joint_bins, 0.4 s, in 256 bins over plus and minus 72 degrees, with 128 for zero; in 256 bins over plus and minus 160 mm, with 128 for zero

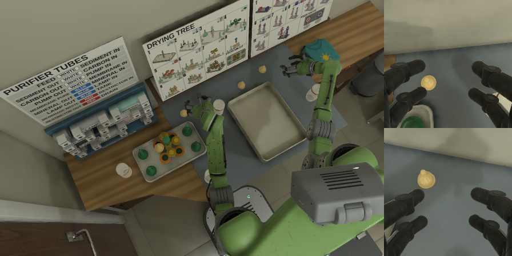R joints 44 15 53 32 67 -92 55, 624 -513 105, 68 20 -71, 28 -96 0, 52, tips 18 -34 147, 18 34 146, -18 33 146, -18 -34 147. L joints -21 -10 61 72 18 -94 130, 633 29 179, 70 -9 -71, -13 -99 -1, 52, tips 18 34 147, 18 -34 147, -18 -34 146, -18 34 146. Torso joints 739. Base. Camera 159 299 1397, 29 -15 -95, -47 -88 -1

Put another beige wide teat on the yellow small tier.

108 115 142 134 105 131 158 106 128 128 128 128 128 128 128 128 128 128 128 128 132 131 126 118 142 122 118 106 128 128 128 128 128 128 128 128 128 128 128 128 128 128 128 128
